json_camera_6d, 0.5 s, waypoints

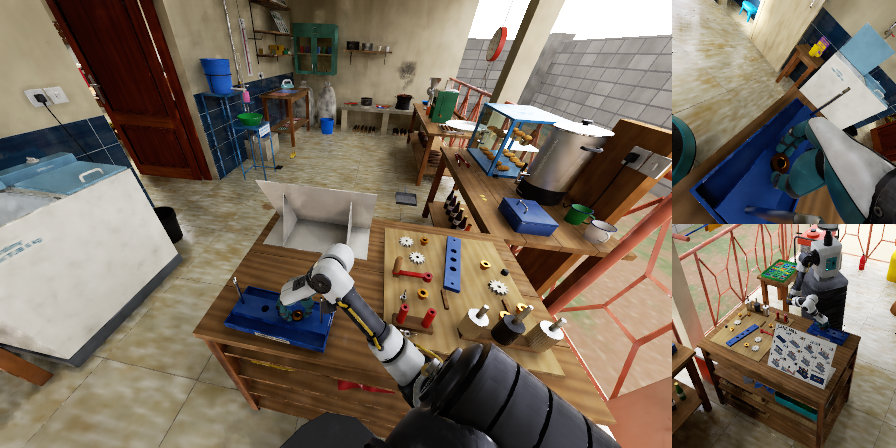R -108 252 625, -3 80 60, -100 0 -5, 29, tips 13 24 125, 23 67 126, 6 69 125, -10 43 56, -22 42 51. Base. Head -40 36. Camera 1432, 3 -79 -62
{"arm": {"position": [-0.108, 0.252, 0.625], "rotation": [0.036, 0.601, -0.799, -0.999, -0.004, -0.047], "gripper": 0.029, "thumb": [0.013, 0.024, 0.125], "index": [0.023, 0.067, 0.126], "middle": [0.006, 0.069, 0.125], "ring": [-0.010, 0.043, 0.056], "little": [-0.022, 0.042, 0.051]}, "base": [0.000, 0.000, 0.000], "head": [-0.700, 0.620]}

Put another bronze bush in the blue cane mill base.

{"arm": {"position": [-0.107, 0.250, 0.623], "rotation": [0.036, 0.601, -0.799, -0.999, -0.003, -0.047], "gripper": 0.039, "thumb": [0.015, 0.020, 0.125], "index": [0.023, 0.074, 0.126], "middle": [0.006, 0.075, 0.125], "ring": [-0.010, 0.041, 0.064], "little": [-0.022, 0.039, 0.058]}, "base": [0.000, 0.000, 0.000], "head": [-0.700, 0.620]}
